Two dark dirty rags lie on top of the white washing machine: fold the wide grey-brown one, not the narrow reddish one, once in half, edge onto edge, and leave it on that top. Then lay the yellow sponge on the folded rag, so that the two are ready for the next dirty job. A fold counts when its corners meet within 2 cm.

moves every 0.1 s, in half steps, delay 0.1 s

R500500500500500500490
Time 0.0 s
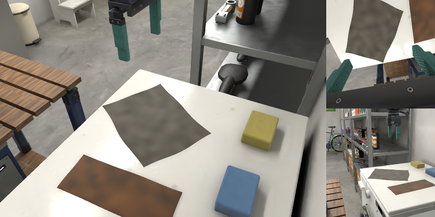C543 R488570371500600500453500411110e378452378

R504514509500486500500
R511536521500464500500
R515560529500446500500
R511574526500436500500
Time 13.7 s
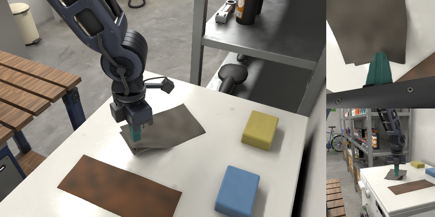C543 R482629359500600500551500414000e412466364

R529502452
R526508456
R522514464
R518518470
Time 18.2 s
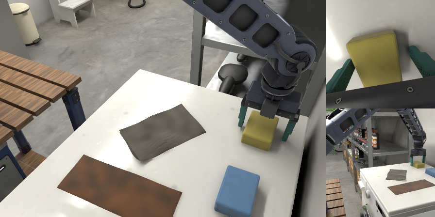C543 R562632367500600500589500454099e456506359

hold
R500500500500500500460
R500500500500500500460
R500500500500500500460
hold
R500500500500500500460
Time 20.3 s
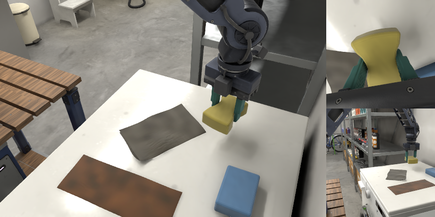C543 R533616368500600500574500432048e434481363

R369522505498538501500e437450530
R375536504500532500500e450462526
R394550503501522502500
R418558501
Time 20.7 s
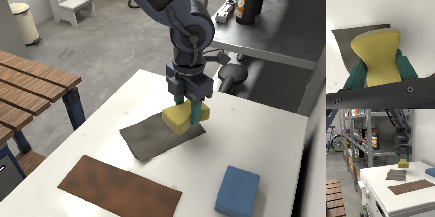C543 R510620369501600500556499417048e422471368

R451556502
R474546500
R489528500
hold
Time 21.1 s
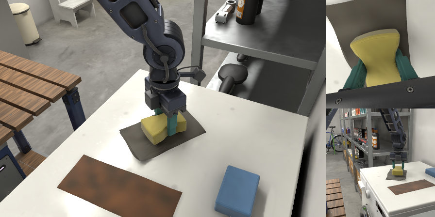C543 R499629370500600500552500415048e422471369

R500504500
hold
hold
hold
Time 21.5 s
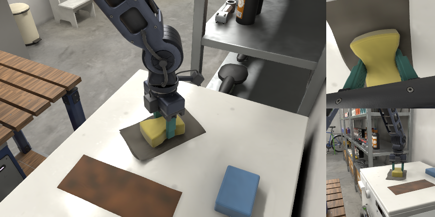C543 R499631370500600500552500415048e423472369

R500500500500500500537
hold
hold
hold
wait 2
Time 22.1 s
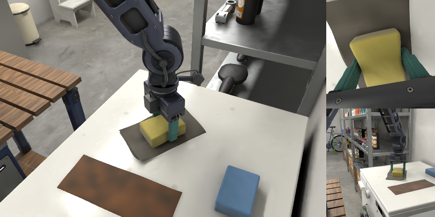C543 R499631370500600500552500415080e423472369

R500494500
R498470501
R496440500
R489410500
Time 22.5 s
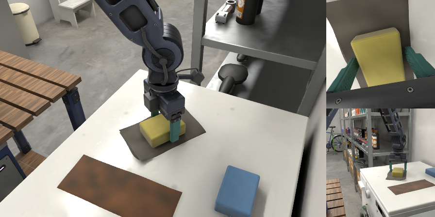C543 R499628370500600500552500415085e422472369

R480392500
R464388503
R447392504
R424410505
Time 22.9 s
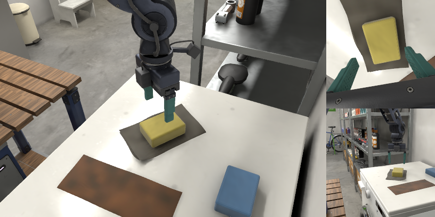C543 R494610370500600500552500415085e409463370

R413428505
R432456504
hold
hold
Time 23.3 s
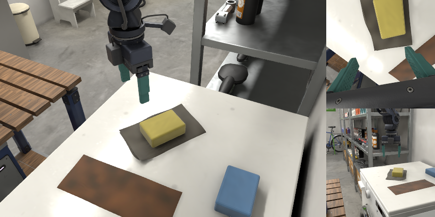C543 R482598371500600500552500415085e390455372

hold
hold
hold
hold
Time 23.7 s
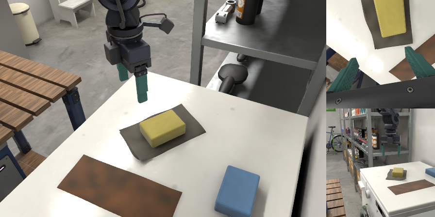C543 R481598371500600500552500415085e389455373

hold
hold
hold
hold
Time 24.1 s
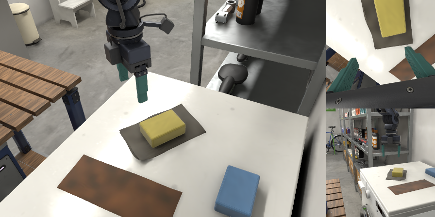C543 R481598371500600500552500415085e389455373

done
